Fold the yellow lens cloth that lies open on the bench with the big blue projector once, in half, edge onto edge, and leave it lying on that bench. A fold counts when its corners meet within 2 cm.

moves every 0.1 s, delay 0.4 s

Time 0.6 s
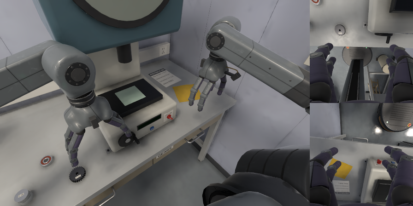C542 R550608379500600499428499431124t522428676i522571676m478571676r478429676e620575301 L452608322500600500582500558151t522588676i522412676m478412676r478588676e373556253

R501512537502486500500t500508500i500488500m500488500r500512500e490490519
R501513537501486500500t500509500i500488500m500488500r500512500
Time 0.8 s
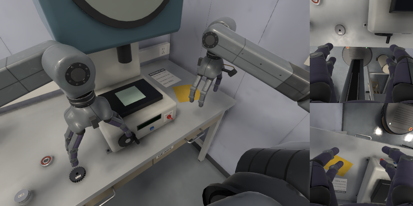C542 R551611387500600499436499423115t522430676i522564676m478564676r478436676e618573306 L452608322500600500582500558151t522588676i522412676m478412676r478588676e373556253

R501515537501486500500t500509500i500488500m500488500r500512500
R501517535501485500500t500509500i500488500m500488500r500512500
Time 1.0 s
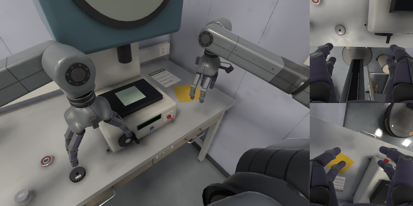C542 R551613395500600499444499417102t522436676i522557676m478557676r478443676e616570311 L452608322500600500582500558151t522588676i522412676m478412676r478588676e373556253

R501517534501485500500t500509500i500488500m500488500r500512500
R501518533501485501500t500512500i500488500m500488500r500512500
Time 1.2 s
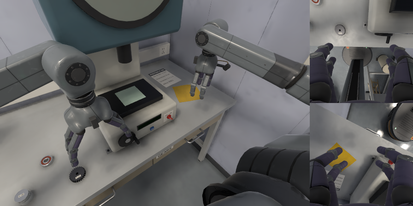C542 R551616403500600499454499411091t522440676i522550676m478550676r478450676e614568315 L452608322500600500582500558151t522588676i522412676m478412676r478588676e373556253

R501520532501485501500t500512500i500489500m500489500r500511500
R501521530502485500500t500512500i500494500m500494500r500506500e479478520
